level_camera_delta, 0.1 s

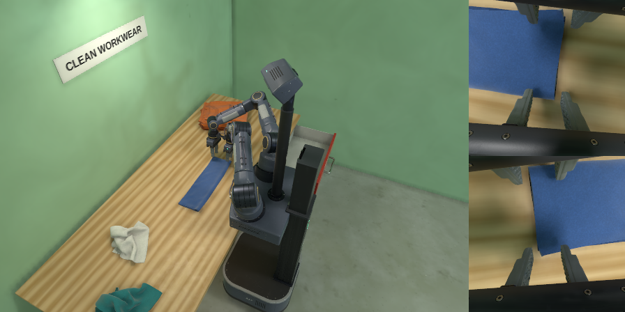R -138 1332 1471, 1 99 -16, -42 -14 -90, 38. L -43 1332 1428, -12 99 -10, 41 14 90, 39. Base. Camera 2184, 0 68 73, 100 1 0

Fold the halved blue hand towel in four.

R500517500 L500517500 B500500500
